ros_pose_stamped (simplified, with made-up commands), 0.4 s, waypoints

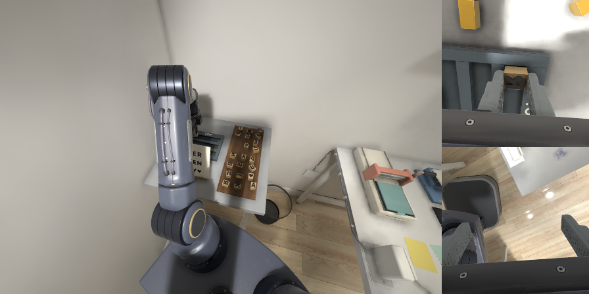R 296 -419 1235, 0 0 -100, 0 -100 0, 110. L 433 509 847, 0 0 -100, 93 37 0, 27. Base. Head 36 52. Camera 33 45 1483, 50 36 -79, 59 -81 0
right_pose: {position: {x: 0.2963, y: -0.4191, z: 1.2346}, orientation: {x: -1.000, y: 0.000, z: 0.001, w: 0.000}}
right_gripper: {position: 0.1100}
left_pose: {position: {x: 0.4331, y: 0.5089, z: 0.8466}, orientation: {x: -0.561, y: -0.828, z: 0.002, w: 0.002}}
left_gripper: {position: 0.0271}
base: {forward: 0.0000, left: 0.0000, turn_left: 0.000}
head: {pan: 0.630, tilt: 0.907}

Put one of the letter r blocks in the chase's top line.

right_pose: {position: {x: 0.2962, y: -0.4192, z: 1.2346}, orientation: {x: -1.000, y: 0.000, z: 0.001, w: 0.001}}
left_pose: {position: {x: 0.4328, y: 0.5083, z: 0.8389}, orientation: {x: -0.561, y: -0.828, z: 0.002, w: 0.002}}
left_gripper: {position: 0.0222}
base: {forward: 0.0001, left: 0.0000, turn_left: 0.000}
head: {pan: 0.628, tilt: 0.907}
